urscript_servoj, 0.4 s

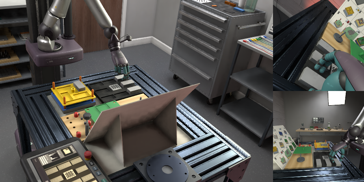R joints -67 25 -30 116 -42 17 80, 447 264 885, 0 0 -100, 100 1 0, 45, tips 15 17 124, 24 76 125, 6 77 125, -10 41 66, -21 39 59. Torso joints 615. Base. Camera 1597 -443 1643, -69 49 -53, 53 84 9
servoj([-1.1699, 0.4391, -0.5157, 2.0225, -0.7370, 0.3054, 1.3987])
rq_move(136)
set_thumb([0.015, 0.017, 0.124])
set_index([0.024, 0.076, 0.125])
set_middle([0.006, 0.077, 0.125])
set_ring([-0.010, 0.041, 0.066])
set_little([-0.021, 0.039, 0.059])
set_torso([0.615])
set_base([0.000, 0.000, 0.0000])

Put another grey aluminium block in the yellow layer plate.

servoj([-1.1840, 0.4722, -0.5359, 2.0262, -0.7489, 0.2727, 1.4285])
set_thumb([0.015, 0.016, 0.124])
set_index([0.024, 0.077, 0.125])
set_base([0.000, 0.000, 0.0005])
